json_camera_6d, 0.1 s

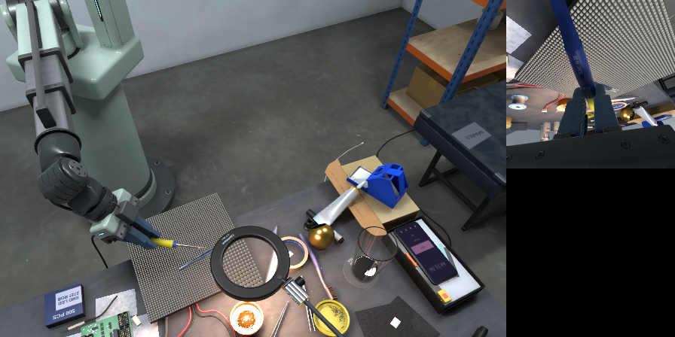R -220 153 798, 56 60 57, 15 -75 64, 15. Camera 809, 0 -65 -76
{"arm": {"position": [-0.220, 0.153, 0.798], "rotation": [-0.813, 0.276, 0.512, 0.149, -0.752, 0.642], "gripper": 0.015}}

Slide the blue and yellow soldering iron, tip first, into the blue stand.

{"arm": {"position": [-0.220, 0.153, 0.798], "rotation": [-0.813, 0.276, 0.513, 0.149, -0.752, 0.642], "gripper": 0.000}}
